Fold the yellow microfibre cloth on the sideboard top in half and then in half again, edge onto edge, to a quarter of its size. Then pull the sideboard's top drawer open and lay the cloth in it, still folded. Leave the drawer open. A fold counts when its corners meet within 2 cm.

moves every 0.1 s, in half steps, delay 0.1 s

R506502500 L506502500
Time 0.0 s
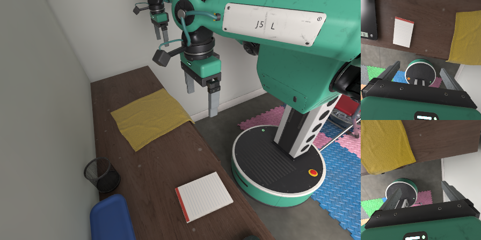C542 R469571478498600501460499592110e537541549 L506569347500600498459502591110e594523303

L501496501
R504498501 L501494501
Re460472452 L504490501e450518516
Re460466455 L504482501e450508516
R507500501e462464456 L504478501e450504516
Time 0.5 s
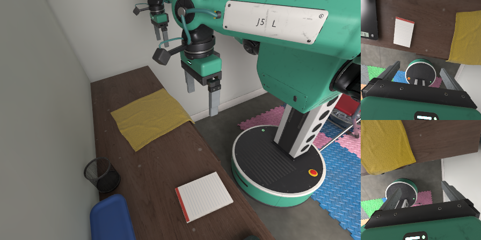C542 R469570478499600501460499592110e536541550 L505567347500600498460502591110e594522302

Re462462456 L503474500e448504518
Re462458456 L503470500e448498518
Re459454456 L503466500e448494518
Re459452456 L504462501e448490518
Re459450456 L504458501e448488518
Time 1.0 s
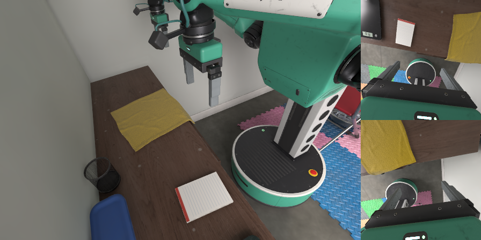C542 R469571478499600501460499592110e536536551 L505560347500600498460502591110e594515302

Re459448456 L504456501e447486519
Re459448456 L503456500e447486519
Re457446455 L503456500e447486519
Re457444455 L504456501e447488519
R506496503e456444454 L504456501e446488521
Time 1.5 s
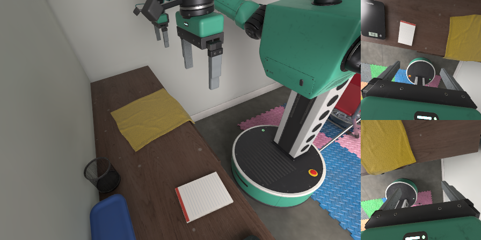C542 R469571478499600501460499592110e536530554 L506548347500600498460502591110e594503302

Re456444454 L503458500e446488521
Re454442452 L503460500e444488519
Re454440452 L503464503e444490519
Re454442449 L503466503e444494519
R509496502e454448449 L504470501e446502521
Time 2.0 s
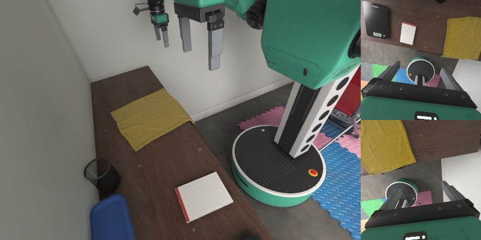C542 R469571478499600501460499592110e536523555 L506537347500600498460502591110e595492302

Re453452448 L503474500e446506521
Re453454448 L503480500e443510521
L503486500e443516521
L504492501
hold
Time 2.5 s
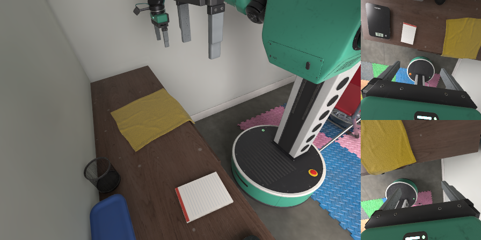C542 R469571478499600501460499592110e536519556 L506532347500600498459502591110e595486302

hold
hold
R502502486499514499460
R499510463499530499460e428470422
R494518442497542497460e413480409
R490526431496552496460e410480400
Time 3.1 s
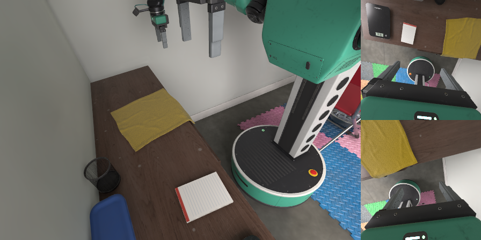C542 R468572474499600500470500595086e533518553 L506532347500600498459502591110e595486302

R490526428494556497460e415470394
R492524427494556497478e419468390
R492522427494556497500e424474388
R492524427496556499500e423480383
R489526427496556499500e427484381
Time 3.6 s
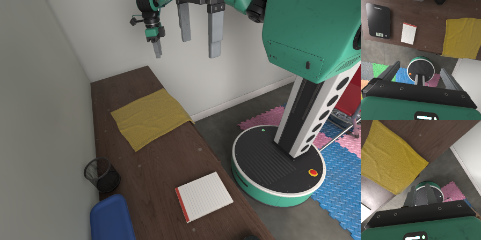C542 R464579454501600496519504598025e522514540 L506532347500600498459502591110e595485302

R489526427494558497500e430490378 L501498501
R489524427494558497500
R489524427494556500500
R487524425494556500500 L504498501
R489526427496556499500
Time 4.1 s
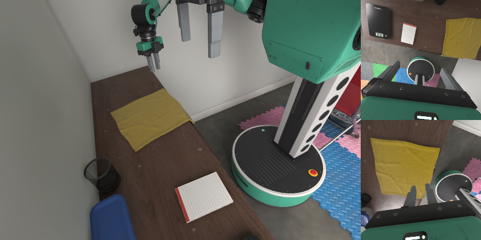C542 R460586434500600492566506575025e513509524 L505532347500600498459502591110e595486302

R489524427496556499500e441536378
R490526428496556499500e446544379
R493528428494556497500
R492526427496556499500
R494526427496556499500
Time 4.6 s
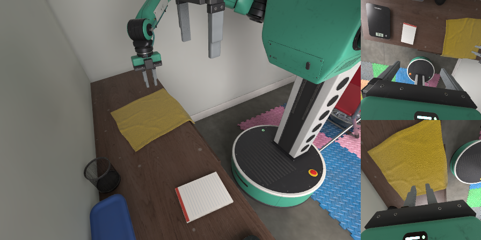C542 R456593416497599490593507537025e505510506 L505532346500600498459502591110e595486302

R497530427497554497500
R499530425497554497500
R503532426497552497500e476550361
R508532426497552497500
R513534425497550497500
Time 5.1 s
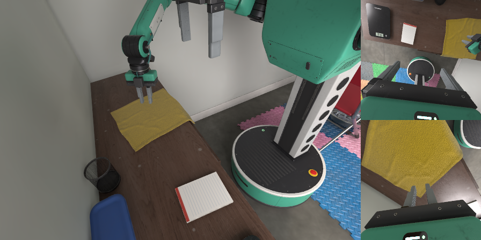C542 R451601394493599488598505480025e501511485 L505531346500600498459502591110e595485302

R517538426498550496500
R523540426498550496500
R528542425498548496500e496604369
R535544426501544496500e502616371
R544544440503534494500e508608379
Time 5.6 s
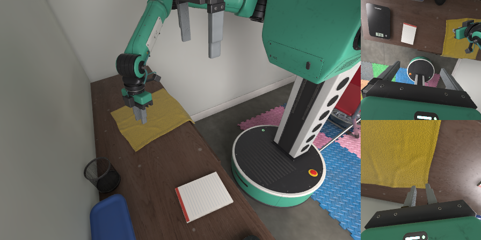C542 R447608374488599489575502434025e501516463 L505531346500600498459501591110e595485302

R552538458503520494500
R557530477503504494500
hold
hold
hold
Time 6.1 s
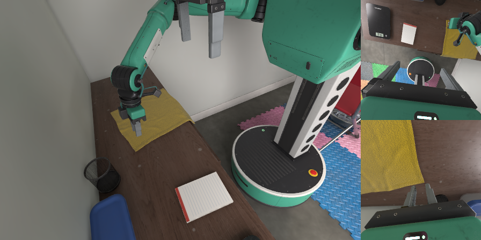C542 R444611365486599490555500417025e502521452 L505531346500600498459501591110e595485302

R563548493507478493500
R558572488508468491500
R560594482507464490500
R567598478507462490500
R581590483507468490500
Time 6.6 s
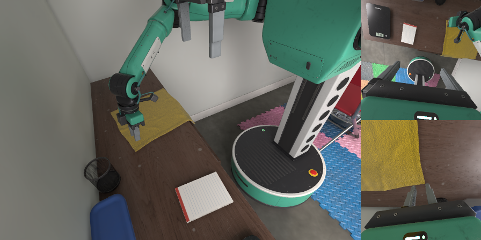C542 R440619364488599490563500422025e501529449 L506531346500600498459501591110e595485302

R596572485
R604554485
R608540483
hold
hold
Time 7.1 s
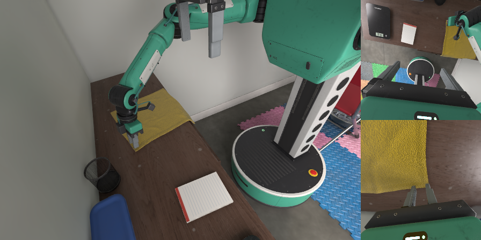C542 R436627364487599489566500425025e501537447 L506531346500600498459501591110e595485302

hold
hold
R614538483
R615538484
R615536484
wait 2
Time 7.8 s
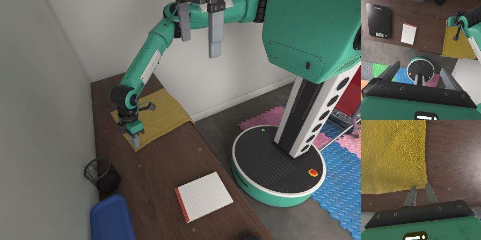C542 R437627364487599489566500425025e501536447 L505531346500600498459501591110e595485302

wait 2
R607538485
R607540485
R608540483
R608540483
R610542484
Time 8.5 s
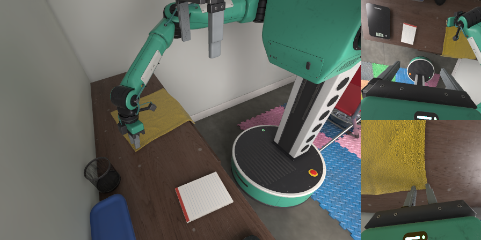C542 R437628364488599489566500425025e501537447 L505531346500600498459501591110e595485302

R610542484
R610542484
hold
hold
R607536485
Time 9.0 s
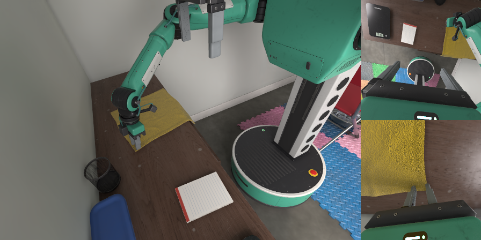C542 R438629363488599489566500425025e501537447 L505531346500600498459501591110e595485302

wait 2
R610536484
R610538484
R610540484
R611542483
R611542483
R610540484
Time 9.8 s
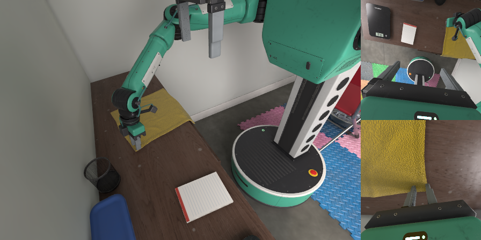C542 R438630363487599489566500425025e501538446 L505531346500600498459501591110e595485302

R610540484
hold
L503500506
hold
hold
R610540484507480487490 L503500506
R610540484507480487490
R610540484505478488490
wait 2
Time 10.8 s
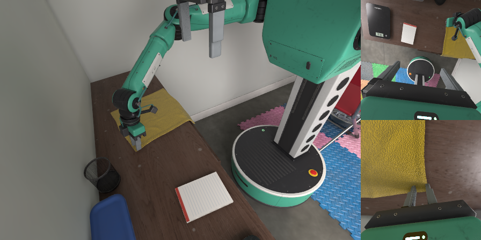C542 R438630363487599489566500425025e501538446 L506531346500600498459501591110e595485302

R608540483507480487491
R608540483507480487492
hold
R611540483508478488495
hold
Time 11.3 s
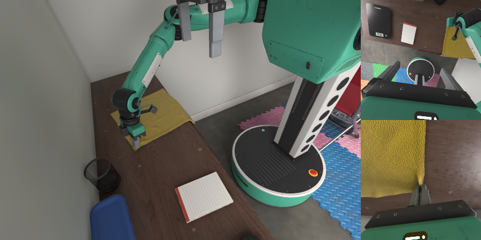C542 R438630364488599489566500425003e501538446 L506531346500600498459501591110e595485302

hold
hold
R602516490504482490500
R590490497501484493500
R574466511500484497500
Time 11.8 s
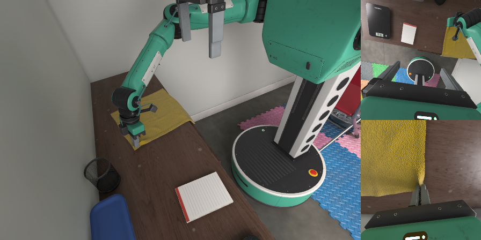C542 R437628364486598489565500424003e501537447 L506532346500600498459501591110e595485302

R562456525501486499500
R547460538500488497500
R540474545500488497500
R532488551500486497500
R525496553500486497500
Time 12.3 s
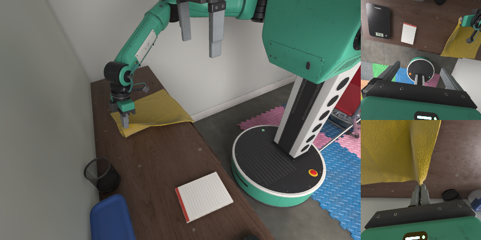C542 R429611377480597484562500422003e499525462 L506531346500600498459501591110e595485302

R519506553500488497500
R518514552501488499500
R519526550501488499500
R520536546500488497500
R523548540499488499500e489582459
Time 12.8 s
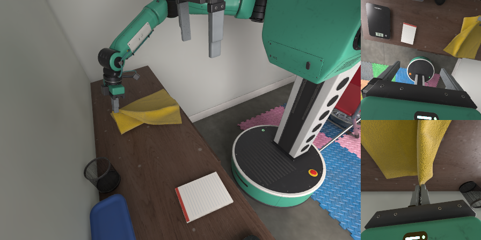C542 R414608398475595481560500420003e497525478 L506531346500600498459501591110e595485302

R525556532499488499500
R536556514500486497500
R551554498500486494500
R564542478
hold
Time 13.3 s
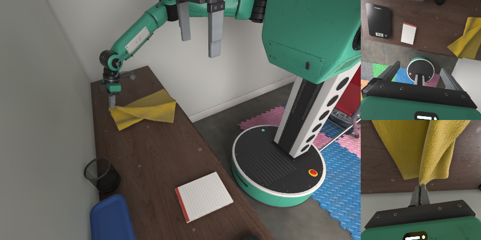C542 R404615413470593478557499418003e496530487 L505531347500600498459502591110e595485302

R582528456504482493500
hold
R583528454
hold
hold
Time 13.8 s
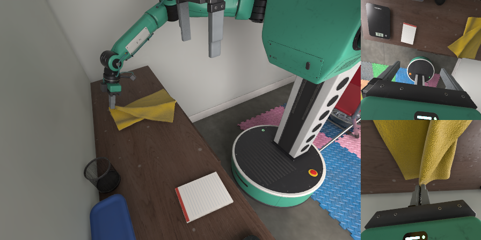C542 R403615413469593478557499418003e496531487 L506531346500600498459502591110e595485302

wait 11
R582528456
hold
hold
hold
hold
hold
hold
hold
hold
R572542460501482493500
R565560465498482496500
R562574465497482497500
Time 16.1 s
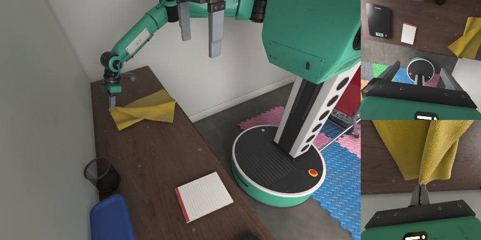C542 R403617413469592477557499418003e496531487 L506531346500600498459501591110e595485302

R564574464497482497500
R572566458
R580554452
R586540446
hold
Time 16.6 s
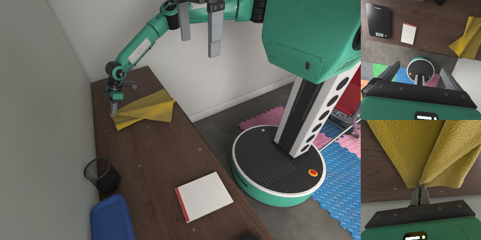C542 R399628416466590475557499418003e496539487 L505531347500600498459502591110e595485302

hold
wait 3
R588526440
R588526437 L504500504
hold
hold
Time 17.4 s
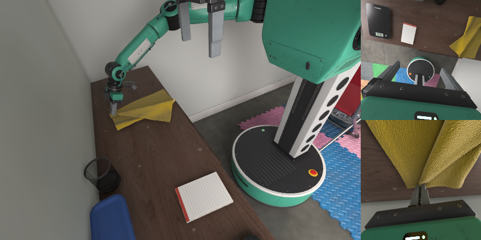C542 R398628416465590475557499418003e495540486 L506531347500600498459502591110e595485302

R591528443502480489512
R593528441
hold
R593528441
R589526448
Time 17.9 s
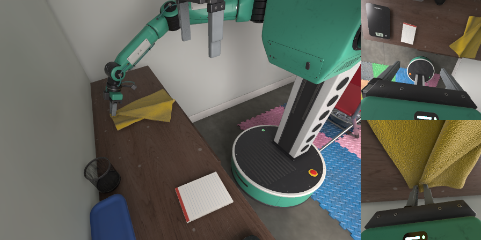C542 R398628416466591475557499418015e495540486 L506531347500600498459502591110e595485302

R586526451501478490500
R585526453
R583526452501478487500
R586522449501476487500
R591514443
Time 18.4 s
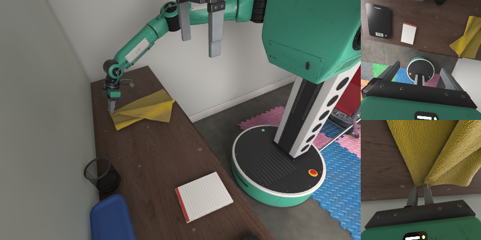C542 R394626422466591475557499418015e495542488 L506531347500600498459502591110e595485302

R594500434
R596480431
R601468430504476490500
R619466430505490486500
R646476433506508481500
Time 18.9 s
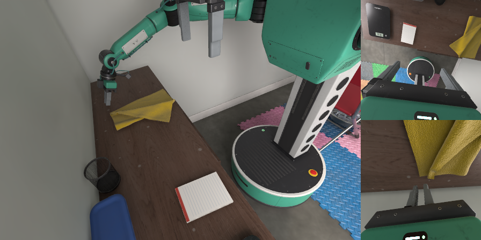C542 R393615424465591476556499417015e496537491 L505531347500600498459502591110e595485302

R667494437508522477500
R672510441506528476500e493506439
R669520444506530476500
R662524451506532476500e488532437
R658520456506534476500e485538434
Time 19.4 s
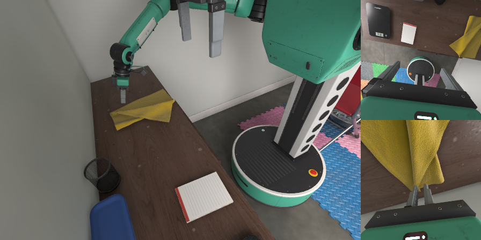C542 R421610416472595487524494403015e499522496 L506531347500600498459502591110e595485302

R654520460506536476500
R647516462505536477500
R644514462505536477500
R642512465505538477500
R639512465503540479500
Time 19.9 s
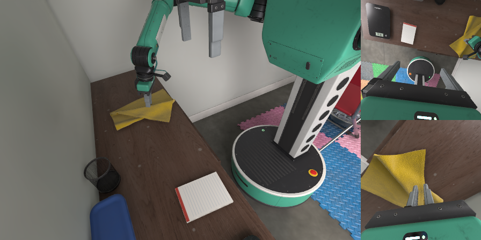C542 R453612406487599497486495401015e500517493 L506531347500600498459502591110e595486302

R615510470504534481500e487530423
R590508477502526486500e487530428
R553506487502514491500
R525504496
hold
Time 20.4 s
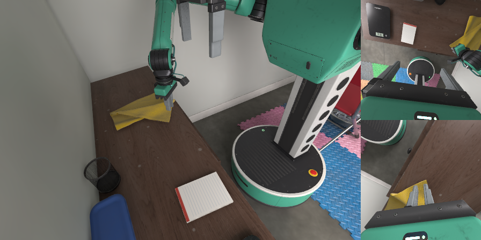C542 R474614400498600500462500407015e500513486 L506531346500600498459502591110e595485302

hold
hold
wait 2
R500502503
hold
R500500503
